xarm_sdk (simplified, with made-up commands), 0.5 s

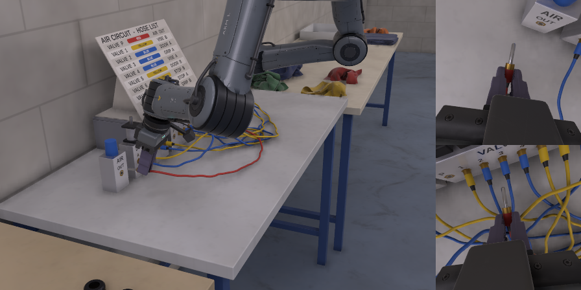R 407 -252 101, 34 -4 -94, -11 -99 0, 13. L 410 161 97, 33 4 -94, 14 -99 0, 13. Base. Camera -253 1106 625, 40 -83 -38, -91 -42 -3
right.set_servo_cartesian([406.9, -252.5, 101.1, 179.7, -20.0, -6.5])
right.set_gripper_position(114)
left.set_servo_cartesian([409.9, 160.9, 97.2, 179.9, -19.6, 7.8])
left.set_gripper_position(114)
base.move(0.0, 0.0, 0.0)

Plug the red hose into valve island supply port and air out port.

right.set_servo_cartesian([426.3, -210.3, 85.1, 179.9, -19.8, -0.2])
right.set_gripper_position(0)
left.set_servo_cartesian([426.9, 175.3, 83.2, 179.9, -19.6, 0.2])
left.set_gripper_position(0)
base.move(-0.1, 0.0, 0.0)
